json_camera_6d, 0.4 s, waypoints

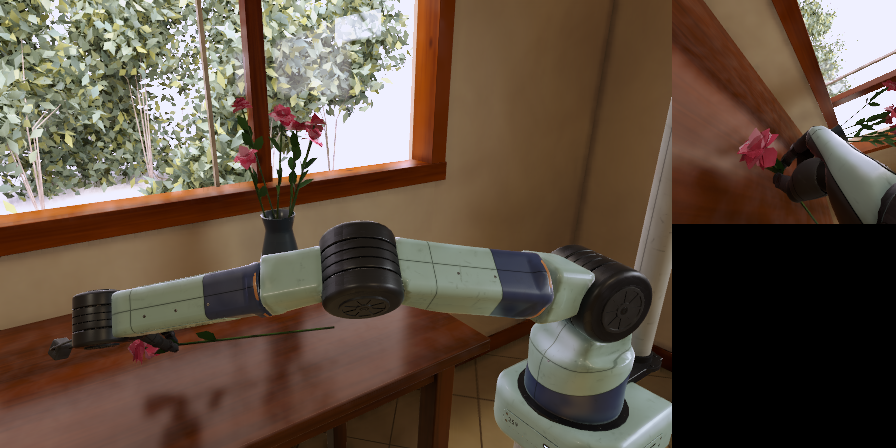R -313 228 845, 33 71 62, -28 -55 79, 0, tips 15 38 124, 17 55 125, 7 44 64, -10 41 57, -22 41 51. Camera 550, -2 -95 -32
{"arm": {"position": [-0.313, 0.228, 0.845], "rotation": [-0.902, 0.430, -0.021, -0.281, -0.551, 0.786], "gripper": 0.000, "thumb": [0.015, 0.038, 0.124], "index": [0.017, 0.055, 0.125], "middle": [0.007, 0.044, 0.064], "ring": [-0.010, 0.041, 0.057], "little": [-0.022, 0.041, 0.051]}}

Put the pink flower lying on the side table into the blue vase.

{"arm": {"position": [-0.314, 0.121, 0.834], "rotation": [-0.958, 0.283, -0.049, -0.219, -0.607, 0.764], "gripper": 0.000, "thumb": [0.016, 0.047, 0.121], "index": [0.018, 0.047, 0.122], "middle": [0.007, 0.045, 0.063], "ring": [-0.011, 0.042, 0.056], "little": [-0.021, 0.041, 0.051]}}
